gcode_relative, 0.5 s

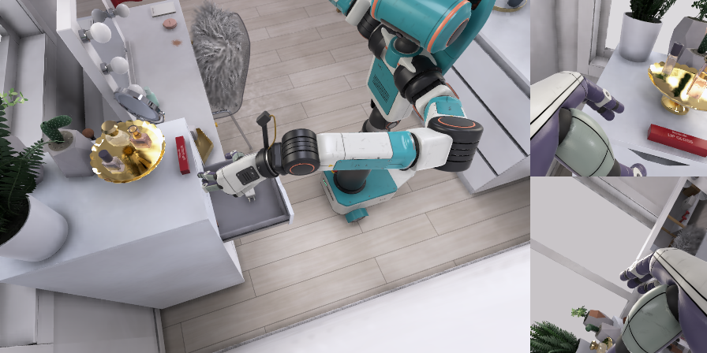R 461 -146 583, 77 62 13, 63 -77 -9, 93, tips 15 -10 122, 21 103 119, 4 105 123, -13 105 119, -28 101 98. L 724 267 406, 36 -66 -66, -88 -47 -1, 64, tips 15 -8 122, 23 -87 123, 6 -87 123, -9 -31 78, -18 -33 70. Camera 705 625 1018, -12 -44 -89, -95 30 -2

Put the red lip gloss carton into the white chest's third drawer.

T2 G91 G1 X51.4 Y-21.2 Z-24.5 A4.2 B2.7 C-1.7 S64.1
